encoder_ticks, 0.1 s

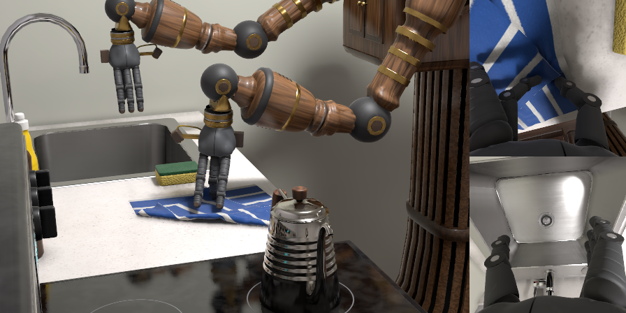R joints 52 0 61 0 -112 -90, 698 -237 130, 0 0 -100, 0 100 0, 126, tips 0 -75 145, 23 74 147, 0 74 147, -23 74 147. L joints 23 -3 90 1 -111 68, 578 200 19, 5 -6 -100, -39 -92 4, 21, tips 0 21 145, 23 -100 132, 0 -18 146, -23 -103 129. Torso joints 857. Camera 938 1718 570, -25 -92 -29, -96 27 -3
2637,2048,2739,2048,768,1024,126,0,-75,145,23,74,147,0,74,147,-23,74,147,2314,2011,3075,2056,789,2827,21,0,21,145,23,-100,132,0,-18,146,-23,-103,129,857

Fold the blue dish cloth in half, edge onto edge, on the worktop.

2637,2048,2738,2048,768,1024,126,0,-75,145,23,74,147,0,74,147,-23,74,147,2316,2016,3071,2062,790,2828,14,0,17,145,23,-103,129,0,-14,146,-23,-102,129,857
